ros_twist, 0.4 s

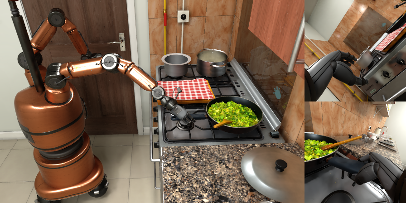R 368 -854 939, 49 -43 -76, -47 -86 19, 4, tips 13 26 102, 18 47 105, 4 37 101, -10 42 103. L 464 -157 1003, 49 -50 -71, -50 50 -71, 61, tips 12 -2 104, 18 -76 106, 3 -76 105, -11 -76 102. Camera -450 -1411 1707, 58 60 -55, 70 -71 -3

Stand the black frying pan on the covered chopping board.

right_twist: {linear: {x: -0.006, y: 0.001, z: 0.025}, angular: {x: -0.32, y: -0.01, z: 0.05}}
right_gripper: {position: 0.000}
right_thumb: {thumb_x: 0.000, thumb_y: 0.000, thumb_z: 0.000}
right_index: {index_x: 0.000, index_y: 0.000, index_z: 0.000}
right_middle: {middle_x: 0.000, middle_y: 0.000, middle_z: 0.000}
right_ring: {ring_x: 0.000, ring_y: 0.000, ring_z: 0.000}
left_twist: {linear: {x: 0.000, y: 0.000, z: 0.000}, angular: {x: 0.00, y: 0.00, z: 0.00}}
left_gripper: {position: 0.061}
left_thumb: {thumb_x: 0.000, thumb_y: 0.000, thumb_z: 0.000}
left_index: {index_x: 0.000, index_y: 0.000, index_z: 0.000}
left_middle: {middle_x: 0.000, middle_y: 0.000, middle_z: 0.000}
left_ring: {ring_x: 0.000, ring_y: 0.000, ring_z: 0.000}
